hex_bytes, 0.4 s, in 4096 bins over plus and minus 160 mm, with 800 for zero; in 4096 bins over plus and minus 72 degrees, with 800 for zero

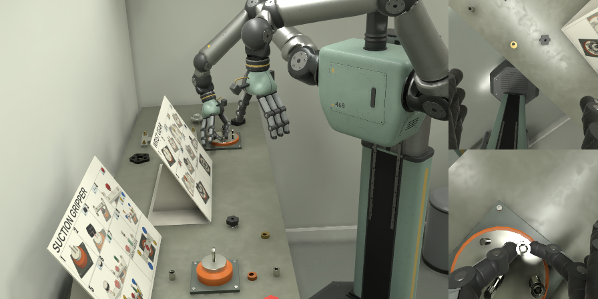R -45 781 1867, 30 88 -37, -72 -5 -70, 11, tips 0 -15 144, 23 84 143, 0 13 146, -23 79 144. L 68 501 1273, 0 100 0, -66 0 75, 126, tips 0 76 145, 23 -74 147, 0 -74 147, -23 -74 147. Base. Camera 826, -2 41 91, 100 5 0

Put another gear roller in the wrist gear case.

7FF800804800800800E608007B181C8007D681F80087C8288008037F3800800800800800800000800800800800800800800800800800800800800800800
